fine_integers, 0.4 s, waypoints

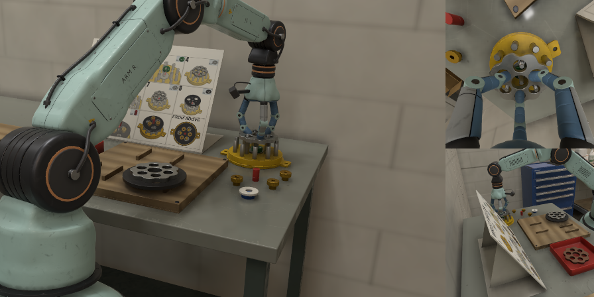R 481 -367 74, 0 0 -100, 100 8 0, 34, tips 0 -25 146, 22 13 146, -21 12 146. Base. Camera -703 -244 409, 95 -3 -31, -1 -100 6
48097,-36745,7411,21228,23108,-18,3438,0,-2527,14576,2220,1299,14569,-2117,1249,14568,0,0,0

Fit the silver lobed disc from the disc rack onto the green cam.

48064,-36752,7257,21192,23147,-21,1952,0,-333,13531,-509,-334,13004,562,-300,12936,23,10,-3
